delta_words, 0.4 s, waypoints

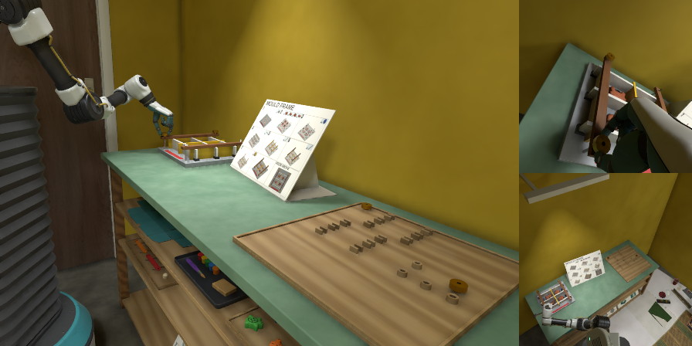R -407 251 1491, 0 100 1, 94 0 34, 10, tips 12 29 124, 15 64 125, 7 44 65, -10 41 57, -21 41 52. Base. Camera 1126, 1 27 96, 100 -5 0

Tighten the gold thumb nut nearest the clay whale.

R right 1 near 2 tipnear 1 cw 10 close 10t509534485i506466483m500501498r499501499l500500500 B500500500
